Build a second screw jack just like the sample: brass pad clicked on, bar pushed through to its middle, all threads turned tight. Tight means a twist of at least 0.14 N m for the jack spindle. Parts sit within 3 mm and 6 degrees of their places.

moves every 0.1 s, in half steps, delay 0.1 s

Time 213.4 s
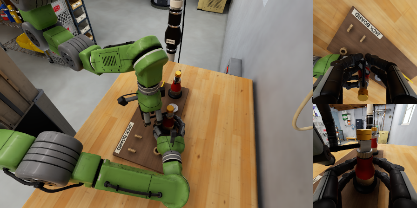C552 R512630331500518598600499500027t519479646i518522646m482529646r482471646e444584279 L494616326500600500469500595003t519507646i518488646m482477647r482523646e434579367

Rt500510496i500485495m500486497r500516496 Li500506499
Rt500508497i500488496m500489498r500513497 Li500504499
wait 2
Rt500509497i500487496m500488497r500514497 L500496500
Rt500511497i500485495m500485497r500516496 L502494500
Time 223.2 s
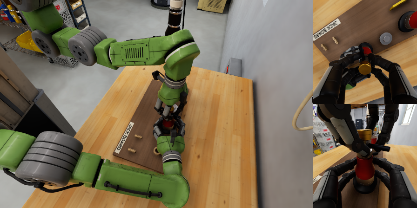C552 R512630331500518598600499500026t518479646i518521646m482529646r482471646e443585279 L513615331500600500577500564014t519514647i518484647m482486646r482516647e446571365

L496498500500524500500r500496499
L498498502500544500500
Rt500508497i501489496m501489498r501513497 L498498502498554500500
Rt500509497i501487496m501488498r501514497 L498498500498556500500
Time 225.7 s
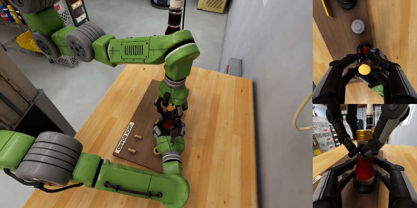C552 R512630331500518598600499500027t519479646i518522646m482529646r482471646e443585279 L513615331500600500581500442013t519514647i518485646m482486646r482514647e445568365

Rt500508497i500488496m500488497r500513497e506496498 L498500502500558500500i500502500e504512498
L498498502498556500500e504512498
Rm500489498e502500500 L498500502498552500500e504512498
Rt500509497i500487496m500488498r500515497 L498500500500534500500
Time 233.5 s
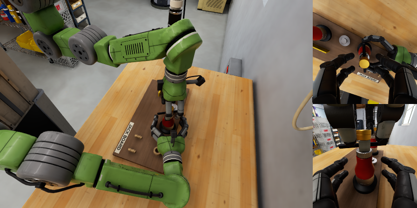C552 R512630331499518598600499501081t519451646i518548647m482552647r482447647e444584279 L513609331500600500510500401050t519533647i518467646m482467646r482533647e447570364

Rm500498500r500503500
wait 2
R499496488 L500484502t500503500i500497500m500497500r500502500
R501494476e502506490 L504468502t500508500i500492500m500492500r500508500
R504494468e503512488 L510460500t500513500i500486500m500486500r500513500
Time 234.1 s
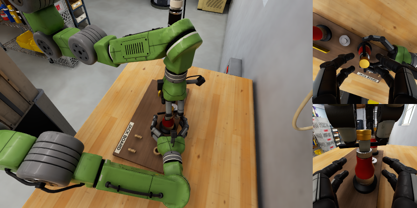C552 R512630330499518598600499501084t519450646i518550646m482551647r482449647e444584278 L513609331500600500510500401051t519533647i518467646m482467646r482534647e447569364

R502494466e503514486 L516462501t500515500i500485500m500485500r500515500
R500490460e499512484 L524462503t500510500
R494490460e493514486 L530462503
R488488461498504500500e479516489 L536462506
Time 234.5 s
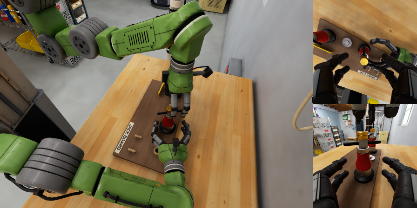C552 R513629322499518598600499501085t519450646i518550646m482551647r482449647e444587275 L517600331500600500510500401081t519549647i518452647m482452647r482548647e451562363

R484484463498510500500e466516490 L542462506
R482482463498514502500e462506492 L548466508e526482495
R482484463498514502500 L552470508
R482486465498512500500 L554476511
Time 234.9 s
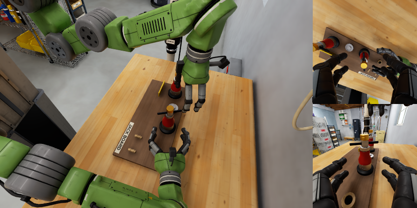C552 R511626314506519598600500494085t519450646i518550646m482551647r482449647e437589273 L526593332500600500510500401084t519550647i518450647m482450646r482550647e459555362

R484486467500512500500 L553482513
R487486471500510500500 L550490510
R487488477500508500500 L544492508
R490492490 L526496505
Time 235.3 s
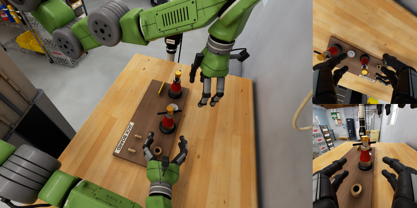C552 R508623306515520597599500485085t519450646i518550646m482551647r482449647e429589273 L538589334499600500510500401084t519550647i518450647m482450646r482550647e469550360

R494496498500500500500
hold
hold
hold
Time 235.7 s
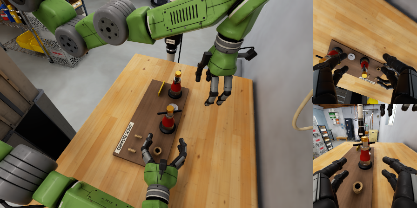C552 R507622305516520597599500483085t519450646i518550646m482551647r482449647e428589273 L541589335499600500510500401084t519550647i518450647m482450646r482550647e472549360

hold
hold
hold
hold
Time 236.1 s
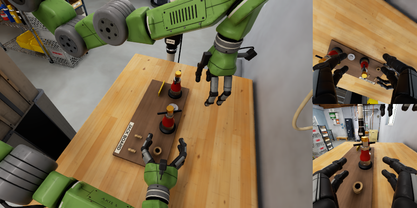C552 R507622305516520597599500484085t519450646i518550646m482551647r482449647e428589273 L541589335500600500510500401084t519550647i518450647m482450646r482550647e472549360

hold
hold
hold
hold
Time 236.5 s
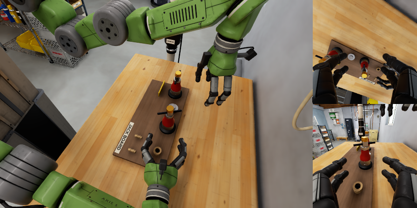C552 R507622305516520597599500484085t519450646i518550646m482551647r482449647e428589273 L541589335500600500510500401084t519550647i518450647m482450646r482550647e472549360

done
